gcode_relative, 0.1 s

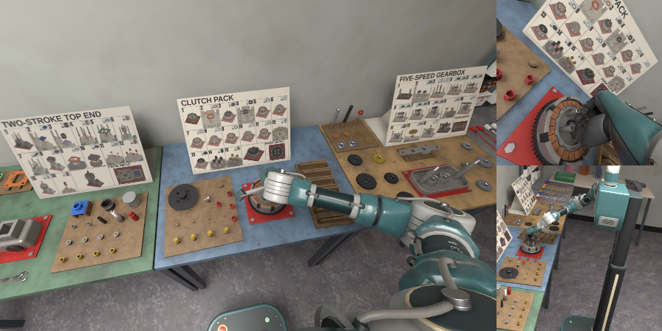R 487 -159 874, 1 -14 -99, 100 0 1, 4, tips 15 33 124, 16 60 126, 6 44 74, -10 40 66, -21 39 60. Base. Head -11 53. Camera 126 -18 1527, 59 -11 -80, -19 -98 0

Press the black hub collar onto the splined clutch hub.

G91 G1 X0.1 Y0.2 Z-2.0 A0.0 B0.0 C0.0 S4.7
